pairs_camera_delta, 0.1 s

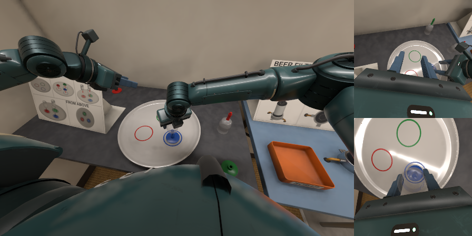R -22 24 496, -13 38 92, 93 -28 24, 53. L -173 -130 426, 47 -3 88, 78 47 -40, 44. Base. Camera 501, 0 -65 -76

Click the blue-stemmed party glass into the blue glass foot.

R: position x=-1 y=+3 z=+3 grip=-10 | L: position x=+0 y=+0 z=+0 | base forward=+0 left=+0 turn_left=+0.0
